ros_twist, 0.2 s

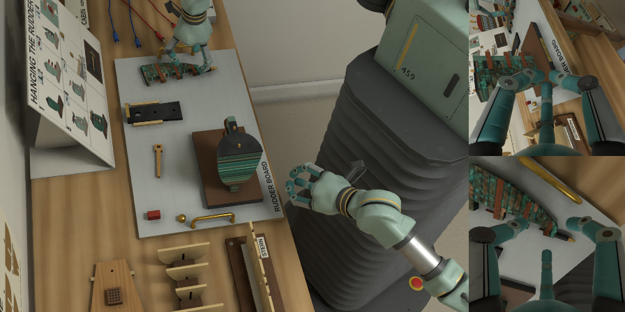R 308 -519 61, -2 -4 -100, -93 38 0, 62, tips 0 -39 147, 34 20 147, -34 19 147. L 346 -62 100, 6 -83 -55, -73 34 -60, 9, tips 0 12 146, 11 -6 147, -11 -6 147. Base. Camera 975 382 1215, -41 -42 -81, -80 60 9

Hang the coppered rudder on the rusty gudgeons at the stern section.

right_twist: {linear: {x: 0.036, y: -0.035, z: 0.011}, angular: {x: 0.04, y: -0.07, z: -1.35}}
right_gripper: {position: 0.073}
right_thumb: {thumb_x: 0.000, thumb_y: -0.017, thumb_z: 0.000}
right_index: {index_x: 0.012, index_y: 0.009, index_z: 0.000}
right_middle: {middle_x: -0.012, middle_y: 0.009, middle_z: 0.000}
left_twist: {linear: {x: 0.000, y: 0.000, z: 0.000}, angular: {x: 0.00, y: 0.00, z: 0.00}}
left_gripper: {position: 0.009}
left_thumb: {thumb_x: 0.000, thumb_y: 0.000, thumb_z: 0.000}
left_index: {index_x: 0.000, index_y: 0.000, index_z: 0.000}
left_middle: {middle_x: 0.000, middle_y: 0.000, middle_z: 0.000}
cmd_vel: {linear: {x: 0.000, y: 0.000}, angular: {z: 0.00}}
